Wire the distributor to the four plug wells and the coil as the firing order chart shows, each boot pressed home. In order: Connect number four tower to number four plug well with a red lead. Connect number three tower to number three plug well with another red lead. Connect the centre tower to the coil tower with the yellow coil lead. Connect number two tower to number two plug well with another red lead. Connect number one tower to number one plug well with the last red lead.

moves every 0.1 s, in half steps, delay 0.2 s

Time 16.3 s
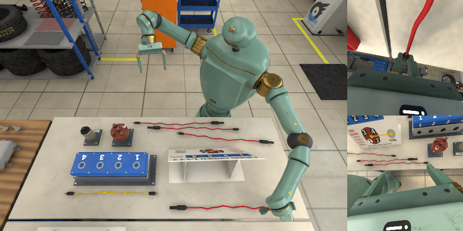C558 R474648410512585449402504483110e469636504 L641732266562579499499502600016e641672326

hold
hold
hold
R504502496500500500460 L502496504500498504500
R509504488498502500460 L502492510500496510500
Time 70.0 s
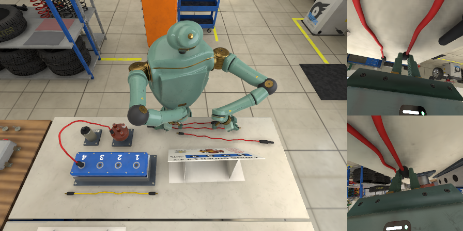C558 R473737378429570504494499400020e460654346 L602735378571571499499502600016e624666401

R500458502e492468508 L500458500
R500474502 L500476500
L500490500
hold
hold
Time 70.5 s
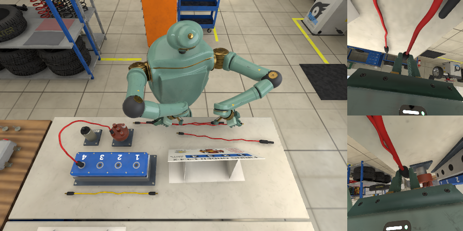C558 R473724378428570504494499400020e458642349 L602722378571571499499502600016e623655402

hold
B499497498
B496491494
B491483488
B487474481
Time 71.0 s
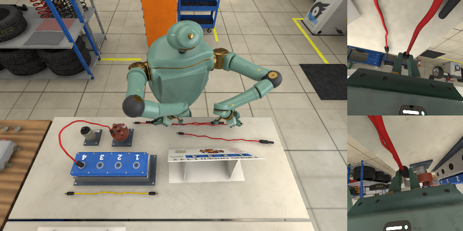C558 R471724379428569504493499400020e455643349 L600723377571571499500502600016e621655402

B484467476
B481462472
B479458469
B478455468
B477454467
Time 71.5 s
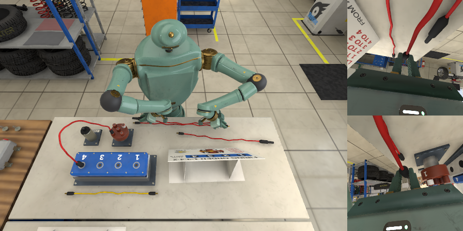C558 R447724385429569510485499401020e433643356 L576723373570571493508502600016e602655397

B477455467
B479457469
B481461472
B483466476
B487473481
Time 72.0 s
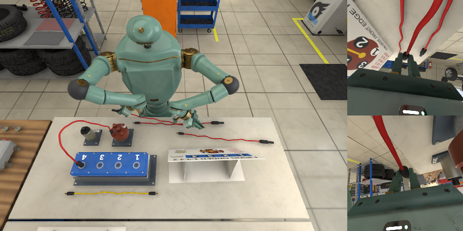C558 R413724398431570518473499404020e395643371 L539722371569570484520502598016e568655391

B491481486
B495490492
hold
hold
hold
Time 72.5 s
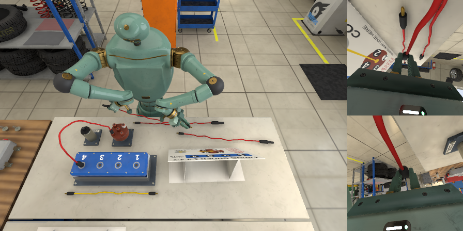C558 R398724406432570522468499405020e376643381 L523722372568570481525502597016e550655390

hold
hold
hold
hold
R504494496498498498500 L496496498502500504500
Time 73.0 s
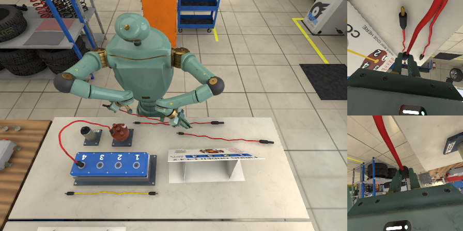C558 R398724406432570522468499405020e376643381 L523722372568571481525502597016e550655390

R508488490498496494500 L488492493502498510500
R517480483497494488500 L483486487503496518500
R525474477497492482500 L475478481507494524500
R529468471495490478500 L469474475509492530500
R531464467495490478500 L465472472506492534500
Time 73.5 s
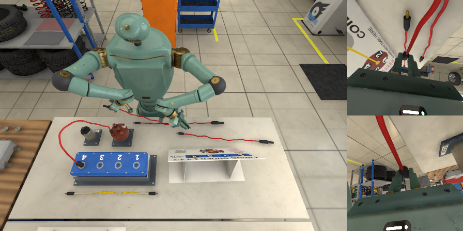C558 R401721403436574519472499404020e375640382 L520720370561577484523502597016e552656391

R535462468495488476500 L463470470506494536500
R538462466495488476500 L463470468506494536500
R536464466495490476500 L463470468506492536500
R534464465497490476500 L461468468504492536500
R533464467497488474500 L461466468504492536500
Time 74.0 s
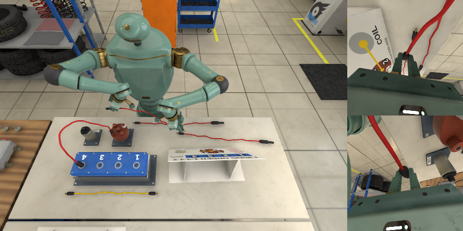C558 R411710393454588509483501402020e366635387 L510712360531595495514501599016e556658394

R535462468497488474500e474514505 L461468470504492536500
R535462468499488476500e478514503 L461466470504492536500e500518498
R535462468499488476500 L463464468502492536500
R535460468499488474500 L461464468502492536500
R535460468499490476500 L461464468502492536500
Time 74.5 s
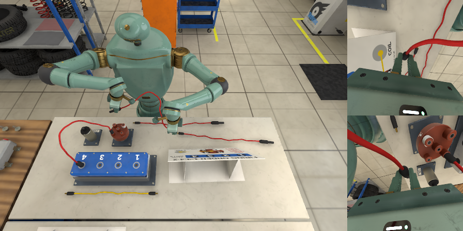C558 R420699384475597503494502400020e359637388 L500704352498600500507500600016e556661393

R535460468501490476500 L461464468502492538500
R537460470501488474500 L461464466500492538500
R537460470501488474500 L461464468500492536500
R533462469501490476500 L461462470498490536500
R526466465501492476500 L459466476499488532500
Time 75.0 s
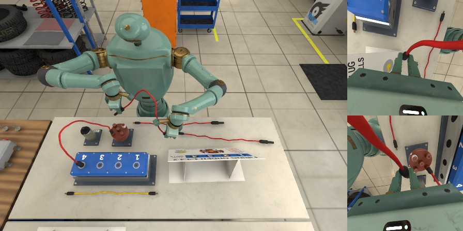C558 R429687375498600503506503400020e357640388 L490695343465594501500499600016e554664392

R516468459501496476500 L455472486499484528500
R496476448503502476500 L446480502499476522500
R481484437503508476500 L439488513497470516500
R471492433501512478500 L437496523498468510500
R465494428501514478500 L435498529498466508500
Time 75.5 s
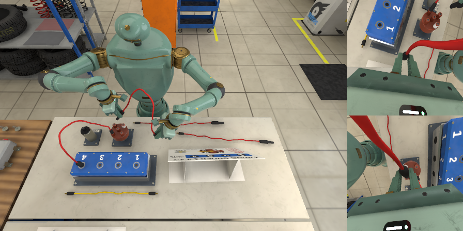C558 R431680362520598506508504400020e353647388 L476689341445583491481499598016e554667391

R463494426499516478500 L435498529498464508500
R463492426499516478500 L435498529498464508500
R461492426499514478500 L435500531496464508500
R461492426497514478500 L435500531496464508500
R461492426497516478500 L437500531496464506500
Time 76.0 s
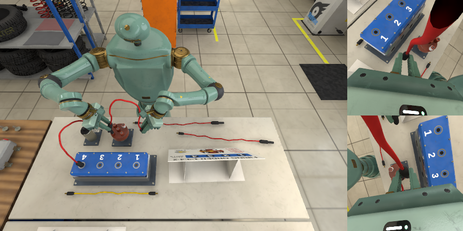C558 R420678342541591502496505400020e348655389 L458689349446578470450499587016e551665389

R463492426497516480500 L439498529496464506500
R463492426497516480500 L439500529496464506500
R465492426495516480500 L439502529496464506500
R467494428495514480500 L441504527496464504500
R473498433495514480500 L445506524496468504500
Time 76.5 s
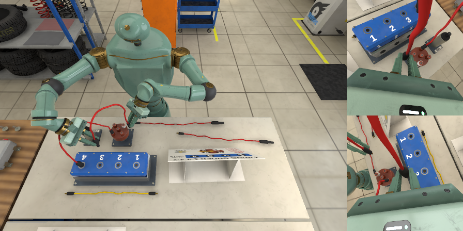C558 R409676322558581494482505402020e349660387 L440690356455574450424498565016e536658383

R486508445495512486500 L455514514496474504500
R500520460496508490500 L466526502496482502500
R513530477 L476536491498490502500
R521536487498502498500 L485538487
R520530495 L491530488
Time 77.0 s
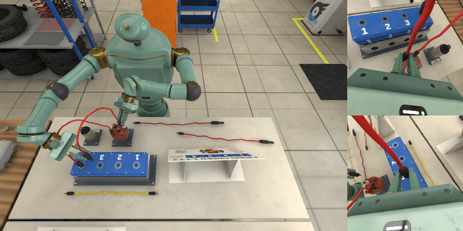C558 R405679309567573487475505403020e354663385 L428694359465571439412499548016e520654379

R514520499 L494522492
R508510500 L496512496
R504506500
L500500500
R502500502
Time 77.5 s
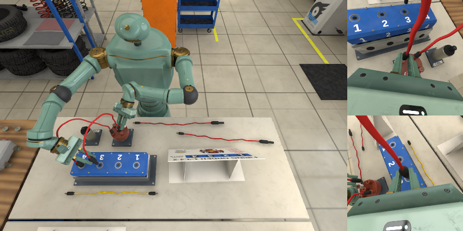C558 R409686307567573486474504403020e355667384 L426701356465571439412498548016e517659378

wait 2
R500498502
L500500502
L500504502
L500508502
L498510502500500498500
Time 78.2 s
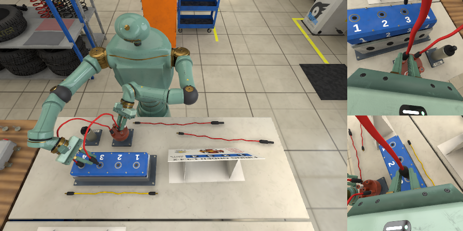C558 R409686307567573486475504403020e355667384 L426701356465571439412498548016e517660378

L498510502
L500510502
L500510502
L500510502
L500512502
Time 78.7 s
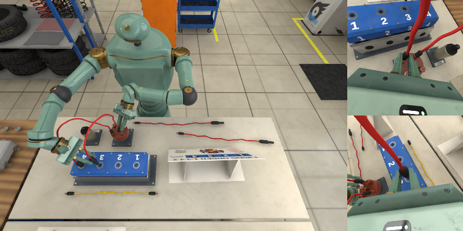C558 R409686307567573486475504403020e355667384 L426704356466572439412499548016e517661378

L500510502
L500510502
L500510502
L500510502
L500510502
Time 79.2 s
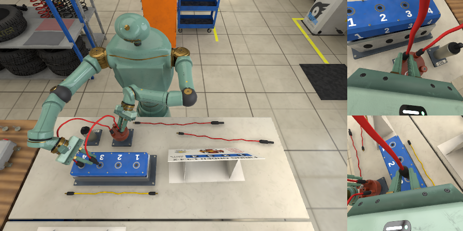C558 R409686307567573486475504403020e355667384 L425707356466572439412499548016e516663378

L500512502
L500514502
L500514502
L500518502
L500522502
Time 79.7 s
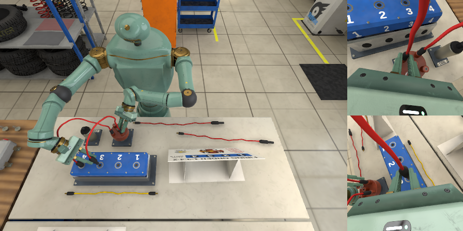C558 R409686307567573486475504403020e355667384 L425709356466571438412499547016e516665378

L500522502
L500522502
L500528502
L500500500502500498500
hold
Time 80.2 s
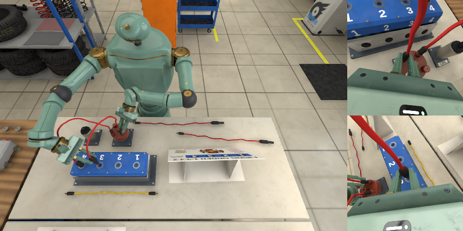C558 R409686308567573486475504403020e355667384 L425711356465569437412499547016e517667378

L498500500504500498500
hold
hold
hold
L500498502502502498500
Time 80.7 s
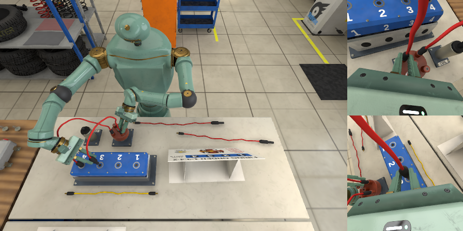C558 R409686307567573486475504403020e355667384 L425711356466571438412499547016e516666378

L500496502
hold
hold
hold
R500504502
R500508502
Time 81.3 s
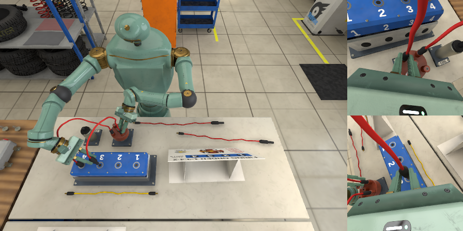C558 R409686307567573486475504403020e355667384 L425711356466572439412499548016e516666378

R500510502 L500498502
R498510504 L500500502500500500515
R498510504500500498500 L500500502500500500512
R500510502
R500510500
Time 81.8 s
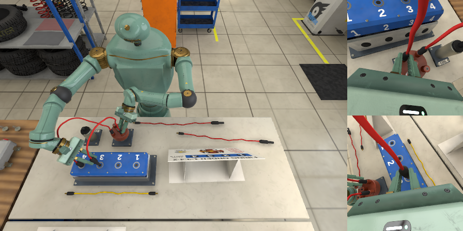C558 R409689308567573486475505403020e355669384 L425710356466572439412499548028e516666378

R500510500
R500510502
R500510502
R500510502
R502510500
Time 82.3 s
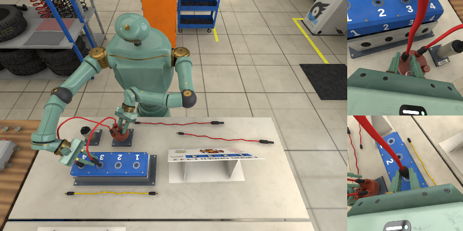C558 R409692308567573486475505403020e354671384 L425711356466572439412499548028e516666378

R502510500
R500510502
R500510502
R500510502
R500510502
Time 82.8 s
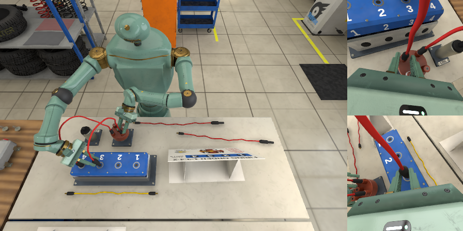C558 R409695308567573486475505403020e354672385 L425711356466572439412499548028e516666378

R500510502
R500512502
R500512502
R500514502
R500518502
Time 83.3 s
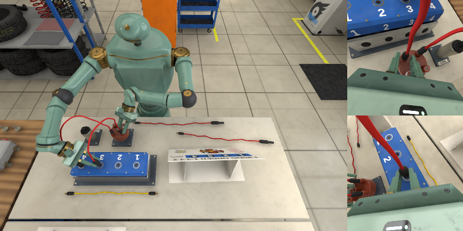C558 R409697308567572485474504403020e354674385 L425711356466572439412499548028e516666378

R500518502
R500516502500500500500
R500520502
R500524502
R500528500
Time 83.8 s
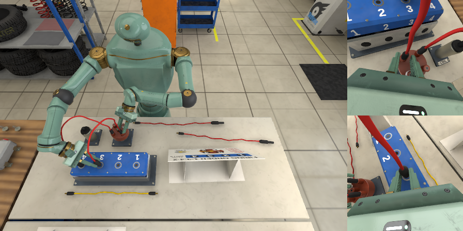C558 R409699308568571484474504403020e353676386 L425710356466572439412499548028e516666378

R500532500
R502528502
R502528502
R500528502
R500530502
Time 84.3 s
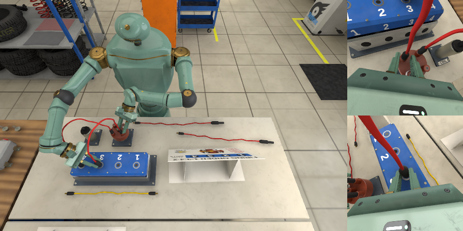C558 R409702308568572484474503404020e353677386 L425711356466572439412499548028e516666378

R500530502
R500502498500500500500
R500502500502500502500
hold
hold
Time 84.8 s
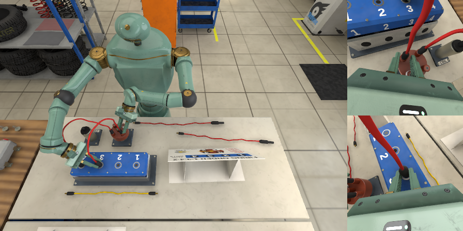C558 R409703308568572485474504404020e353678386 L425711356466572439412499548028e516666378

hold
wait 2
R500498502502498500500
R502496500
hold
hold
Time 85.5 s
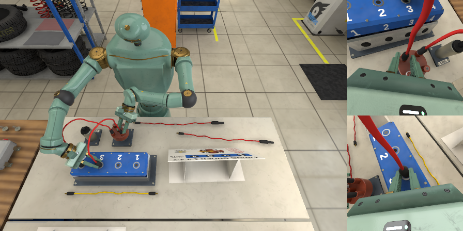C558 R409703308567573485474504403020e353677386 L425711356466572439412499548028e516666378

R500496502
hold
hold
R500498502
R500502502500500500515
R500502502500500500514
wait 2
R500500500500500498500
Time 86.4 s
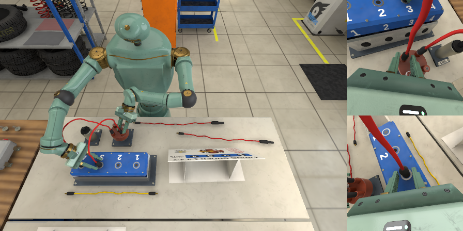C558 R409703308567573486474504403034e354677385 L425711356466572439412499548028e516666378

R496496502 L502494506
R490488504 L506488510
R478476507 L511478519
R467466511 L517468525
R451456514 L523460529
R439450515 L527458527
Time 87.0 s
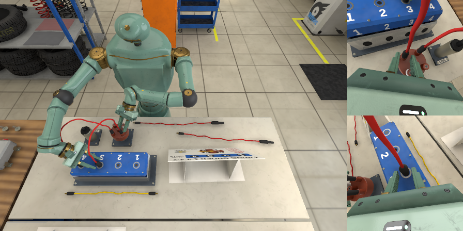C558 R407700308567573486474505403034e352676386 L427708358466572439412499548028e517664378

R425444515 L533456521
R417444516500500500511 L537456518
R413442518 L541456514
R413446520502502502500 L544456510
R419462522504506508500 L546460506502502498500
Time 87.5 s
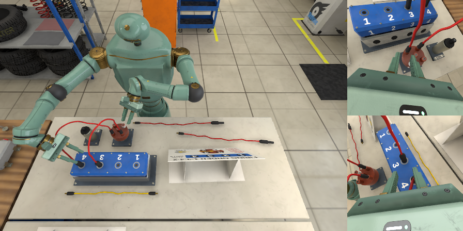C558 R386685312567573485474504404045e343668391 L436696365466572439412499548028e527654381

R427480527503510512500 L546466504502504498500
R435502531507516518500e458486536 L546472500502506498500
R438518535509520524500 L548476496504508498500
R442524537511522527500 L548480494504510498500
R444528540513522527500 L548480492504510498500
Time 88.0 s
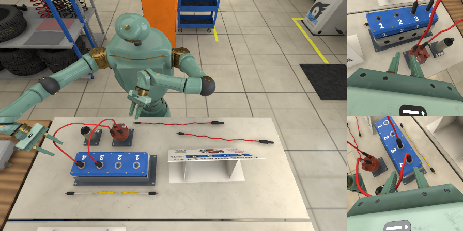C558 R367680319557580482464505407045e333663399 L448687366464573442414499551028e542650387

R442528539515522527500 L548480492504510496500
R440528541515524527500 L546480494504510496500
R440526543517524527500 L546478494504510496500
R440526543517522525500 L546478494504508496500
R434526547519522525500 L544478496504508496500
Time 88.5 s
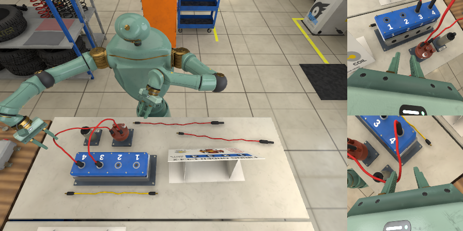C558 R354687328534592482445504416045e326663407 L461682364461576448419499559028e553652393

R421526557523522527500 L542478500504510496500
R411528564525522529500 L540476500502510496500
R401528568527520529500 L538476502502510496500
R494494506496494496500 L467500515498496500500 B500500499
L439506521
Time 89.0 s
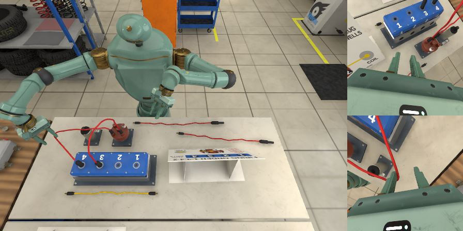C558 R347694334515598491427505432047e324662411 L476677361458579454424498565028e565653402

hold
hold
hold
R469502517
R472506509
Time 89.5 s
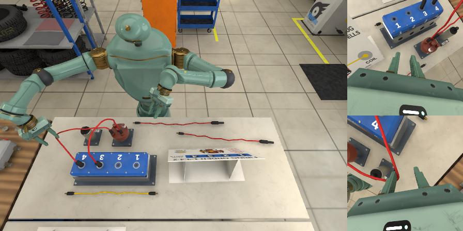C558 R351693333519597488427506431046e325662411 L475678362459578453423498564028e564652401

R482502507
R483498513
R481498515
R479502511
R482502509
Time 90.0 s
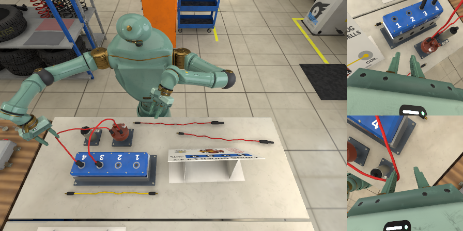C558 R350692333519597488428506431046e325662410 L474677362459578453423498564028e563653400

R484500509
hold
R484500509502496504500
R486500507500496502500
R490496504496496500500
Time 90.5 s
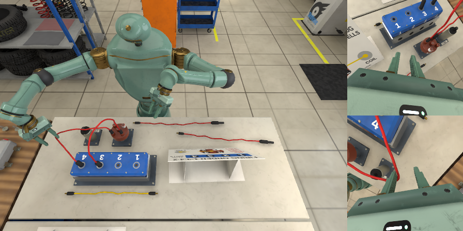C558 R350693332519598488428506431046e325662409 L473677362459578453423498564028e563653400

R498492498492496496500
R506490492486496491500
R513482489483496485500
R515472487479496481500
R513462489477496479500
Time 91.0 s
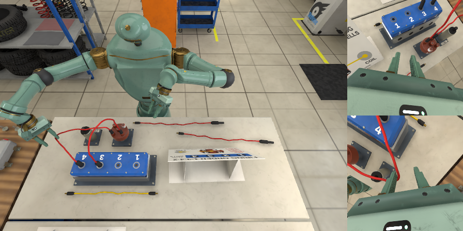C558 R351691330525595480429504430045e323664411 L472677362459578453423498564028e563653400

R508454492475498477500
R504450496475500475500
R504452500477500477500
R502462500481500483500
R502472500485500487500
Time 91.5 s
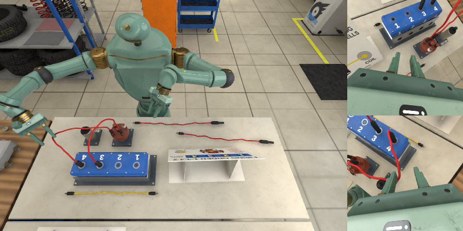C558 R353680329543581461430503429045e319665418 L472677363459578453423498564028e563653400

R500482500490500492500
R500492500
hold
hold
R500498502500500498500
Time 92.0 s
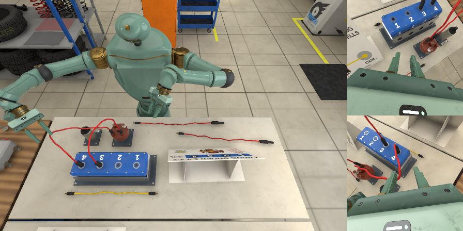C558 R354675329550573454430502428045e318666421 L472677363459578453423498564028e563653400

hold
hold
hold
R500498500498496500500
R500498500496490498500
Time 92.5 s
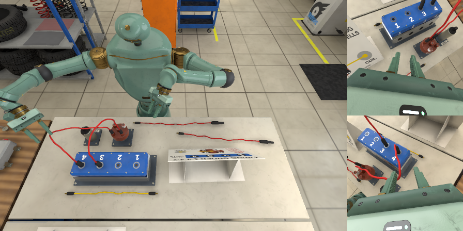C558 R354675329550573454430503428045e318666421 L472677363459578453423498564028e563653400

R500498500494484494500
R500496500492478490500
R498496500493472486500
R498494500493470486500
R498494502493476488500
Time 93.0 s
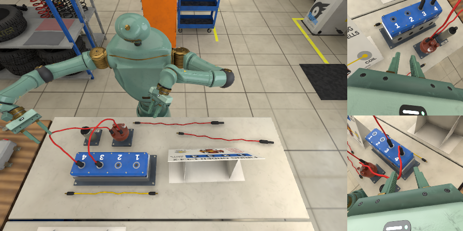C558 R353674328561568458441503419045e318667420 L472677363459578453423498564028e563653400

R496492502494482490500
R494490504496486494500
R494490504498490496500
R492490504
R492492504500498498500
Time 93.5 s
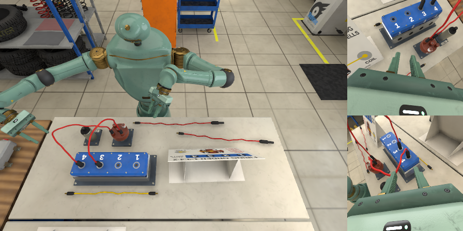C558 R351673329574559468458503409045e321668415 L472677363459578453423498564028e563653400

R492492504
R492490504498498500500
R492490502
R492490502500498500500
R494492504
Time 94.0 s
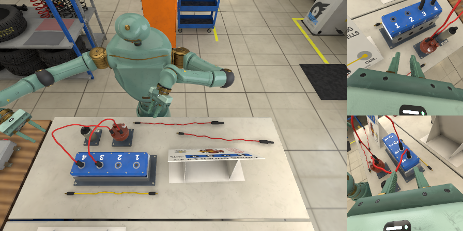C558 R349671330575558469460503408045e322667413 L472677363459578453423498564028e563653400

R492492504
R492490504500500498500
R492490504
R492492504500498500500
R494492502
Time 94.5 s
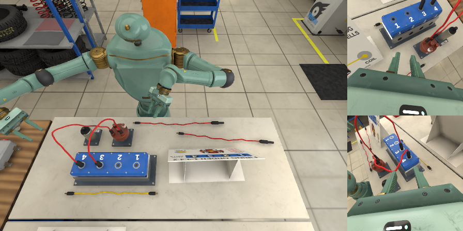C558 R347668330576557470461504408045e323666412 L472677363459578453423498564028e563653400

R494492502
R492490504
R492490506
R492492504498498498500
R492492504
